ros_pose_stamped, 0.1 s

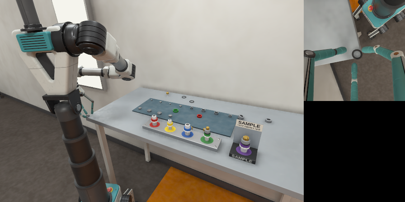R 282 94 17, 6 -15 -99, -35 92 -17, 43, tips 0 -28 199, 24 14 199, -24 14 199. Base. Camera -648 -550 561, 89 18 -42, 16 -98 -8
pose: {position: {x: 0.2821, y: 0.0937, z: 0.0173}, orientation: {x: -0.179, y: 0.980, z: -0.081, w: 0.018}}
gripper: {position: 0.0425}
thumb: {thumb_x: 0.0000, thumb_y: -0.0279, thumb_z: 0.1993}
index: {index_x: 0.0239, index_y: 0.0137, index_z: 0.1995}
middle: {middle_x: -0.0238, middle_y: 0.0139, middle_z: 0.1993}
base: {forward: 0.0000, left: 0.0000, turn_left: 0.000}

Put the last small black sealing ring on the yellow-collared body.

pose: {position: {x: 0.2822, y: 0.0920, z: 0.0141}, orientation: {x: -0.179, y: 0.980, z: -0.081, w: 0.018}}
gripper: {position: 0.0427}
thumb: {thumb_x: 0.0000, thumb_y: -0.0280, thumb_z: 0.1993}
index: {index_x: 0.0241, index_y: 0.0136, index_z: 0.1994}
middle: {middle_x: -0.0238, middle_y: 0.0140, middle_z: 0.1992}
base: {forward: 0.0000, left: 0.0001, turn_left: 0.000}
